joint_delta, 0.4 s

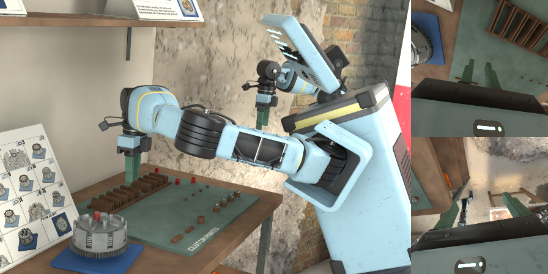R joints 140 70 -91 115 -74 105 -140, 416 -359 191, 0 0 -100, 11 -99 0, 100. L joints 137 50 -105 89 -77 91 44, 549 329 139, 0 0 -100, 12 -99 0, 25. Torso joints 407. Base. Camera -181 1521 602, 39 -89 -24, -90 -42 9

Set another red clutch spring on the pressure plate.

R500497500499500500503500 L499501500498500499497500 B496456484
